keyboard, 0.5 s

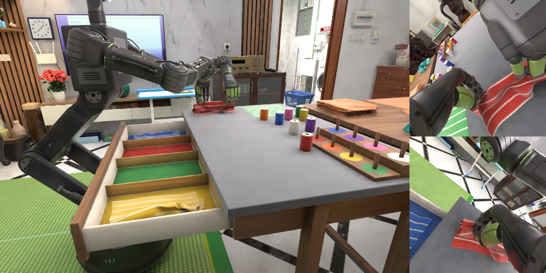R -32 242 1213, 1 100 0, -19 1 98, 0, tips 15 43 122, 21 57 125, 4 55 124, -12 52 122, -28 55 109. L 117 243 1236, 0 100 0, -20 0 98, 0, tips 16 -43 122, 21 -57 125, 4 -57 124, -13 -53 122, -27 -55 109. Base. Camera 1041, -1 33 94, 100 2 0

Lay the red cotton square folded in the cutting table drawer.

R> a4 f7 w25 thumb -1 -9 3 index 0 6 1 middle 0 4 1 ring 0 5 0 little 0 5 0 L> a1 f3 w9 e1
